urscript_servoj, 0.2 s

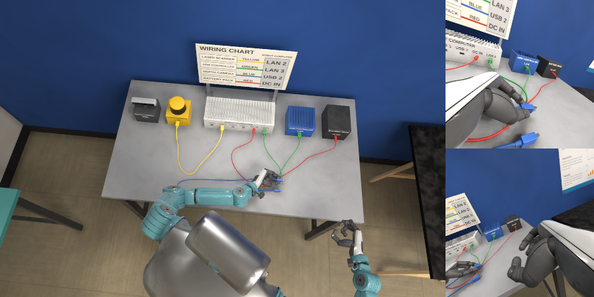R joints -11 66 9 119 97 -31 35, 449 -276 181, 15 85 -50, 99 -15 4, 8, tips 18 30 106, 18 64 108, 7 43 74. L joints 29 21 -57 100 -26 -49 132, 535 13 33, 50 -71 -50, -83 -56 -4, 0, tips 15 -36 124, 17 -57 126, 7 -44 64. Torso joints 339. Base. Camera 15 -37 1434, 33 23 -92, 58 -82 1
servoj([-0.1946, 1.1470, 0.1635, 2.0815, 1.6882, -0.5343, 0.6077]) # right
rq_move(233) # right
set_thumb([0.018, 0.030, 0.106]) # right
set_index([0.018, 0.064, 0.108]) # right
set_middle([0.007, 0.043, 0.074]) # right
servoj([0.4975, 0.3656, -1.0030, 1.7407, -0.4494, -0.8621, 2.3042]) # left
rq_move(255) # left
set_thumb([0.015, -0.036, 0.124]) # left
set_index([0.017, -0.057, 0.126]) # left
set_middle([0.007, -0.044, 0.064]) # left
set_torso([0.339])
set_base([0.000, 0.000, 0.0000])

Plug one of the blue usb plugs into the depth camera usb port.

rq_move(232) # right
servoj([0.5185, 0.3772, -0.9961, 1.7967, -0.3973, -0.9092, 2.2611]) # left
set_thumb([0.017, -0.050, 0.120]) # left
set_index([0.019, -0.041, 0.120]) # left
set_base([0.000, 0.000, 0.0001])
